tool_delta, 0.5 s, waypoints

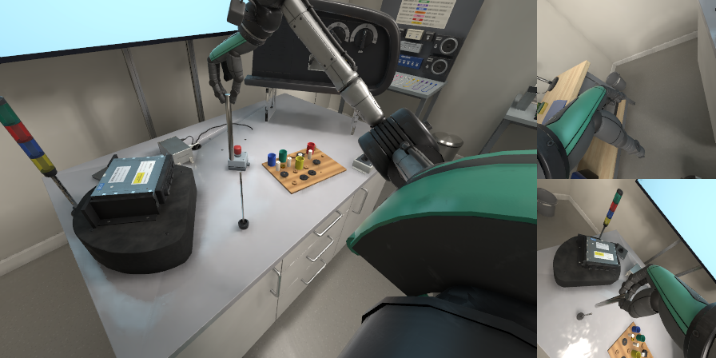R -86 206 541, 1 100 -1, -90 1 44, 4, tips 15 37 124, 24 58 125, 6 55 125, -10 43 56, -22 42 51. L -497 465 48, 1 100 -1, 97 -1 -23, 96, tips 15 12 123, 21 -106 124, 4 -106 125, -13 -107 122, -28 -104 102. Base. Head -42 38. Camera 1412, 2 64 77, 100 -3 0

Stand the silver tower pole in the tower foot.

R500499500500500500496t499513495i498493497m500493497r500500500l500500500 L500500500 B493603483
